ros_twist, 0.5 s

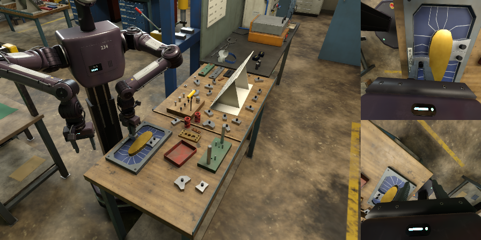R 477 -243 1081, 0 1 -100, -36 -93 -1, 59. L 343 20 933, 0 1 -100, 93 37 0, 12. Base. Camera 1315 -316 1826, -64 43 -63, 57 82 -2

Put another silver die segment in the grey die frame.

right_twist: {linear: {x: 0.000, y: 0.000, z: 0.000}, angular: {x: 0.00, y: 0.00, z: 0.00}}
right_gripper: {position: 0.059}
left_twist: {linear: {x: 0.003, y: 0.005, z: -0.015}, angular: {x: 0.00, y: 0.00, z: 0.00}}
left_gripper: {position: 0.000}
cmd_vel: {linear: {x: 0.000, y: 0.000}, angular: {z: 0.000}}
